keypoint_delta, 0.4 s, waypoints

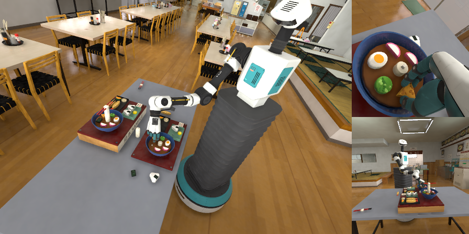R 7 756 677, 2 100 -2, 7 -2 -100, 17, tips 14 28 124, 24 55 126, 6 65 125, -10 43 56, -22 42 50. Base. Camera 1602, 11 64 76, 99 -17 0

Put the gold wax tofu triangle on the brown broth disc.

R500507500501500485499500516t506516496i497489495m501492497r500500500l500500500 B500500500
